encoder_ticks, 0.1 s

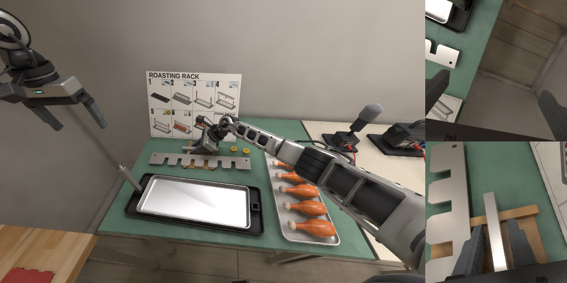R joints 55 13 -67 59 -91 53 -55, 542 48 21, 10 69 -72, 99 -14 0, 28. L joints 96 62 -83 95 -86 102 -146, 450 337 251, 0 0 -100, 0 100 0, 110. Torso joints 484. Base. Head -4 46. Camera 120 -6 498, 69 -5 -72, -7 -100 0
2673,2192,1290,2715,1011,2650,1422,28,3141,2757,1108,3133,1071,3213,384,110,484,0,0,2048,2003,2570

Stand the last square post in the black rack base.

2678,2189,1288,2709,1012,2657,1418,0,3141,2757,1108,3133,1071,3213,384,110,484,0,0,2048,2004,2569
